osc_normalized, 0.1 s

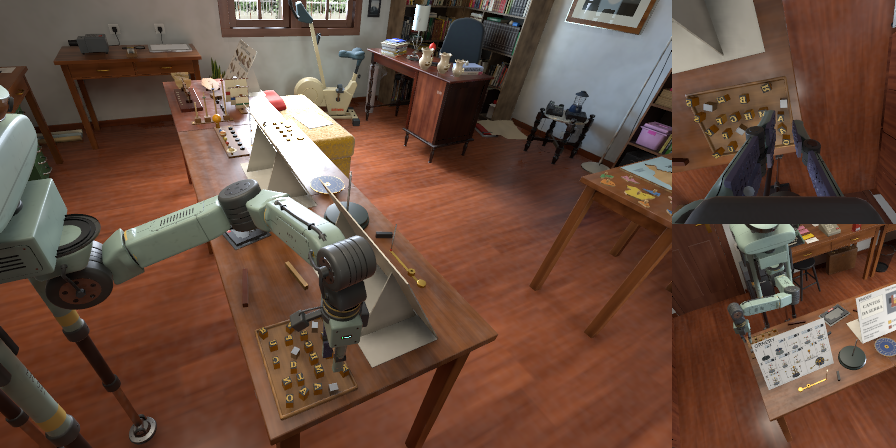R 653 -350 140, 0 0 -100, -20 -98 0, 21. Base. Camera 457 -680 746, 37 71 -60, 90 -42 6

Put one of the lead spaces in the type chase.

[0.005, 0.001, -0.033, 0.000, -0.001, 0.007, 0.68, 0.000, 0.000, 0.000]
